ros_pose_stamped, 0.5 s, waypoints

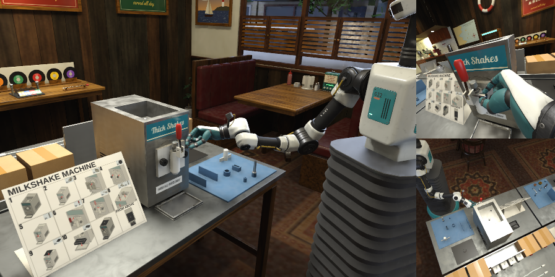R 594 -416 270, 80 25 -54, 45 -86 26, 1, tips 15 37 123, 16 61 125, 7 45 63, -10 42 56, -22 42 51. Base. Camera 945 701 759, -33 -87 -36, -94 35 3
pose: {position: {x: 0.5938, y: -0.4157, z: 0.2695}, orientation: {x: 0.836, y: 0.268, z: 0.479, w: 0.002}}
gripper: {position: 0.0010}
thumb: {thumb_x: 0.0152, thumb_y: 0.0366, thumb_z: 0.1234}
index: {index_x: 0.0156, index_y: 0.0605, index_z: 0.1247}
middle: {middle_x: 0.0070, middle_y: 0.0448, middle_z: 0.0630}
ring: {ring_x: -0.0104, ring_y: 0.0419, ring_z: 0.0561}
little: {little_x: -0.0218, little_y: 0.0417, little_z: 0.0507}
base: {forward: 0.0000, left: 0.0000, turn_left: 0.000}

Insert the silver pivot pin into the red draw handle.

pose: {position: {x: 0.6016, y: -0.4109, z: 0.2687}, orientation: {x: 0.836, y: 0.268, z: 0.479, w: 0.002}}
gripper: {position: 0.0000}
thumb: {thumb_x: 0.0182, thumb_y: 0.0606, thumb_z: 0.1134}
index: {index_x: 0.0206, index_y: 0.0345, index_z: 0.1127}
middle: {middle_x: 0.0069, middle_y: 0.0449, middle_z: 0.0631}
ring: {ring_x: -0.0104, ring_y: 0.0429, ring_z: 0.0551}
little: {little_x: -0.0211, little_y: 0.0408, little_z: 0.0512}
base: {forward: 0.0001, left: 0.0000, turn_left: 0.000}
